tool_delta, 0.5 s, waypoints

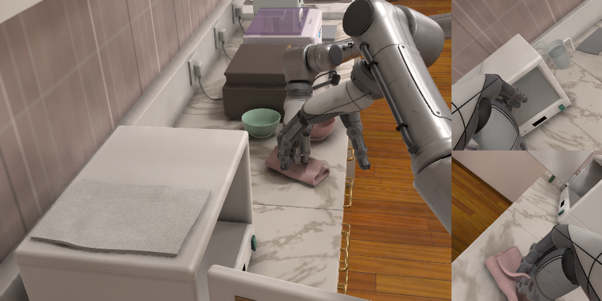R 138 698 1161, 0 100 0, -23 0 -97, 1, tips 18 44 133, 25 61 135, 6 61 135, -11 58 132. L 128 468 769, 0 100 0, 97 0 -22, 104, tips 9 10 133, 25 -112 135, 6 -113 135, -11 -113 131. Camera 740, -4 50 87, 100 7 0

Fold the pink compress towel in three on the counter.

R498493494500500493499t499500500i499498500m500498499r500499500 L500500500500500500500
